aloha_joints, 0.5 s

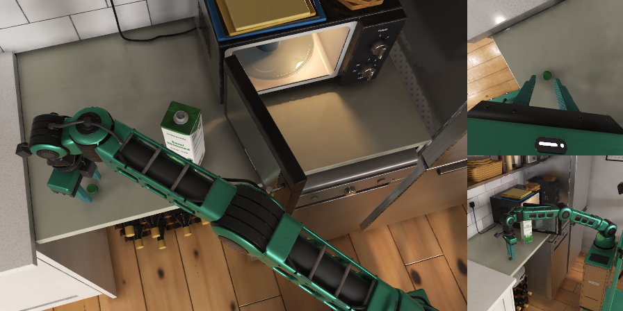R joints -47 57 -2 35 -30 87 16, 783 546 39, 0 0 -100, 87 -50 0, 50. Camera 326 329 1082, 39 -12 -91, -27 -96 1
[-0.819, 0.991, -0.042, 0.611, -0.525, 1.524, 0.271, 0.39]

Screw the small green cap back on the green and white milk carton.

[-0.817, 1.029, -0.055, 0.591, -0.551, 1.502, 0.289, 0.39]
